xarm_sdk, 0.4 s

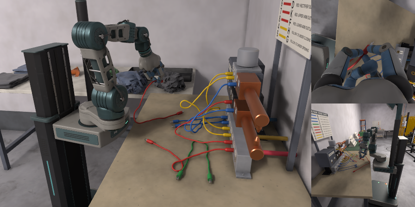R 288 231 202, 16 41 -90, 93 -36 0, 2, tips 0 -12 158, 28 0 159, 0 9 156, 23 0 98. Base. Camera 758 -962 601, -35 86 -38, 93 36 -2
arm.set_servo_cartesian([288.2, 231.3, 202.3, -179.9, -25.8, 68.6])
arm.set_gripper_position(12)
arm.move_thumb(0.0, -12.4, 158.5)
arm.move_index(28.5, 0.0, 158.9)
arm.move_middle(0.0, 8.9, 156.1)
arm.move_ring(23.4, 0.0, 98.2)
base.move(0.0, 0.0, 0.0)

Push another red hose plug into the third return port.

arm.set_servo_cartesian([292.4, 149.2, 215.1, -179.7, -25.3, 59.8])
arm.set_gripper_position(0)
arm.move_thumb(0.0, 0.7, 151.8)
arm.move_index(28.5, 0.0, 158.8)
arm.move_middle(0.0, -8.1, 145.6)
arm.move_ring(23.5, 0.0, 99.0)
